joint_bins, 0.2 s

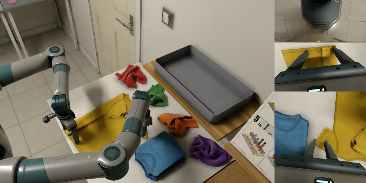R joints 94 31 -99 77 -85 84 -135, 716 -218 46, 0 0 -100, -1 100 0, 38. L joints 87 13 -93 125 85 -90 121, 402 -18 19, 0 1 -100, -16 99 1, 108. Torso joints 580. Base. Camera 310 -815 1115, 37 58 -73, 84 -54 0

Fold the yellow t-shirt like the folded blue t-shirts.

128 127 128 127 128 128 125 75 132 127 132 128 134 126 129 212 128 128 128 128
